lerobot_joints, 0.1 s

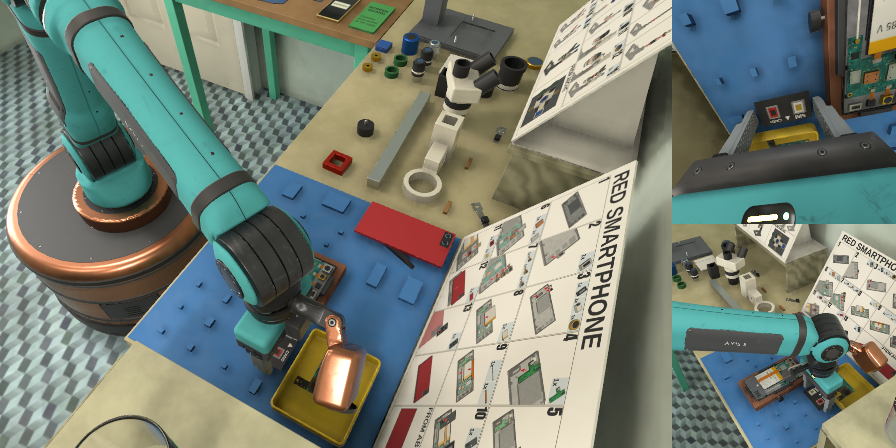R joints 18 21 88 0 71 -21, 814 -239 19, 0 0 -100, -5 100 0, 77. Camera 1005 -427 639, -30 53 -80, 86 52 2
{"j1.pos": 17.7, "j2.pos": 20.6, "j3.pos": 87.8, "j4.pos": 0.2, "j5.pos": 71.3, "j6.pos": -20.8, "grip.pos": 70}

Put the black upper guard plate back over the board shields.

{"j1.pos": 17.7, "j2.pos": 20.7, "j3.pos": 87.8, "j4.pos": 0.2, "j5.pos": 71.4, "j6.pos": -21.4, "grip.pos": 65}
